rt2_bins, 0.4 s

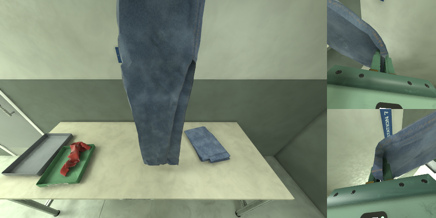R 502 -64 1869, 83 47 -30, -34 0 -94, 9. L 502 75 1868, 83 -47 -30, 34 0 94, 8. Base. Head 0 37. Camera 98 0 1752, 80 0 -60, 0 -100 0

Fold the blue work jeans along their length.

0 128 128 128 128 128 128 244 128 128 128 128 128 128 240 128 128 128 128 128
